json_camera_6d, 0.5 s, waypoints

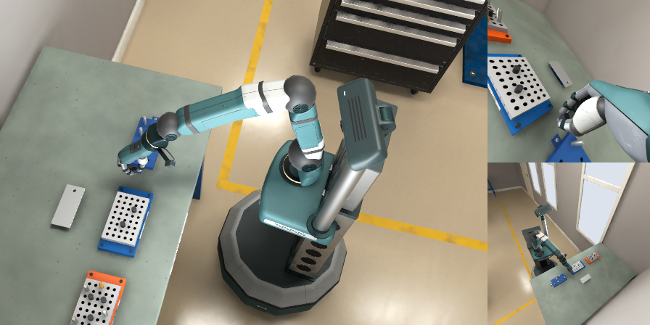R -331 20 1660, -10 47 88, -99 8 -15, 7, tips 15 34 124, 24 56 125, 6 57 125. Base. Camera 2451, 10 -48 -87
{"arm": {"position": [-0.331, 0.020, 1.660], "rotation": [0.138, 0.879, -0.456, -0.985, 0.075, -0.153], "gripper": 0.007, "thumb": [0.015, 0.034, 0.124], "index": [0.024, 0.056, 0.125], "middle": [0.006, 0.057, 0.125]}, "base": [0.000, 0.000, 0.000]}

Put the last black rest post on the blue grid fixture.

{"arm": {"position": [-0.359, 0.112, 1.627], "rotation": [0.283, 0.854, -0.436, -0.953, 0.200, -0.227], "gripper": 0.000, "thumb": [0.015, 0.040, 0.123], "index": [0.023, 0.054, 0.125], "middle": [0.006, 0.054, 0.124]}, "base": [0.000, 0.000, 0.000]}
